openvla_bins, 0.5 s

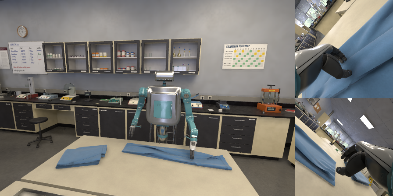R -178 418 1531, -13 86 -49, -13 -50 -85, 32, tips 15 23 124, 21 70 125, 4 70 125. L 412 544 1285, -1 98 18, 26 -17 95, 37, tips 15 -21 124, 21 -73 125, 4 -73 125. Base. Camera 778, 1 -98 -18

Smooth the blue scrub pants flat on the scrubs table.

128 128 128 128 128 128 84 128 128 128 128 128 128 128 128 128 128 128 132 128 128 128 58 128 125 128 128 132 128 128 133 128 128 128 128
